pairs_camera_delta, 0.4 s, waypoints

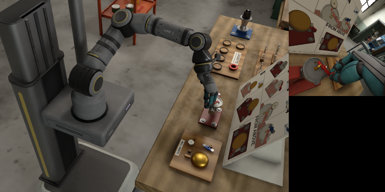R 222 26 1074, -5 77 63, 29 62 -73, 0, tips 12 32 104, 19 44 106, 3 46 106. Base. Camera 855, 4 -72 -70

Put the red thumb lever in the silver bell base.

position x=+1 y=-9 z=-7 rotation rx=+0.0 ry=-0.2 rz=+0.0 grip=-1 thumb thumb_x=+2 thumb_y=+14 thumb_z=-5 index index_x=-1 index_y=-10 index_z=-4 middle middle_x=+0 middle_y=-6 middle_z=-3 | base forward=+0 left=+0 turn_left=+0.0
